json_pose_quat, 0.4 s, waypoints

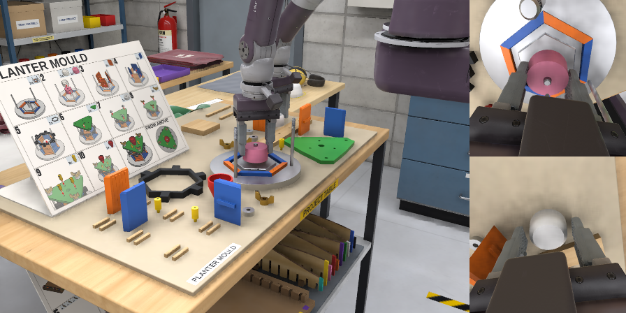R 557 -324 34, 0 0 -100, -25 -97 0, 64. L 431 6 68, 0 0 -100, -71 -70 0, 53. Base. Camera -88 901 467, 50 -78 -38, -84 -54 0
{"right": {"position": [0.557, -0.324, 0.034], "rotation": [0.000, -0.992, 0.126, 0.002], "gripper": 0.064}, "left": {"position": [0.431, 0.006, 0.068], "rotation": [0.001, 0.923, -0.385, 0.000], "gripper": 0.053}, "base": [0.000, 0.000, 0.000]}

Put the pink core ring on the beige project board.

{"right": {"position": [0.552, -0.324, 0.092], "rotation": [0.000, -0.992, 0.126, 0.001]}, "left": {"position": [0.429, 0.020, 0.155], "rotation": [0.002, 0.923, -0.386, 0.001], "gripper": 0.043}}
